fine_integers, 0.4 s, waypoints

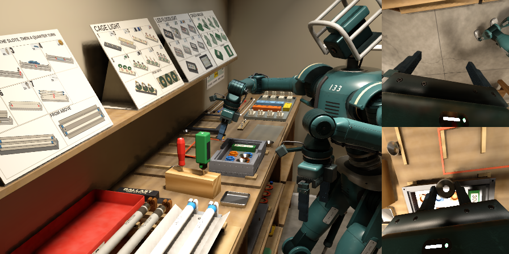R 443 -261 126, 30 -10 -95, -39 -92 -3, 44. L 405 517 183, -1 0 -100, -75 -66 0, 110. Base. Camera 854 1396 675, -16 -94 -29, -98 18 -2
44281,-26105,12609,30030,-6213,4884,4410,40509,51707,18304,-28631,12931,96,11000,0,0,0

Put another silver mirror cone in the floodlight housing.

42077,-20637,10196,28064,-7380,7861,3424,40557,51705,18275,-28635,12933,98,11000,-6,1,-1
